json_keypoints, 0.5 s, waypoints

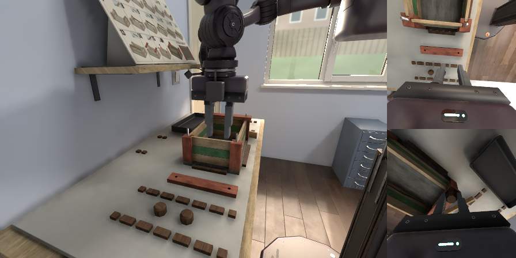R 527 17 141, 0 0 -100, 74 -67 0, 26. L 376 335 176, 1 0 -100, -100 -8 0, 30. Camera 251 702 323, 43 -83 -34, -89 -45 -3
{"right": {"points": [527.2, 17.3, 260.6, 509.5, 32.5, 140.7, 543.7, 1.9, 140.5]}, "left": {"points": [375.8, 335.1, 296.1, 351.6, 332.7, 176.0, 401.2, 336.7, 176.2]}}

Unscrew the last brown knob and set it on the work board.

{"right": {"points": [527.1, 17.4, 260.8, 516.9, 14.3, 140.8, 536.2, 19.8, 140.7]}, "left": {"points": [376.1, 334.7, 296.2, 351.9, 332.3, 176.1, 401.4, 336.3, 176.3]}}
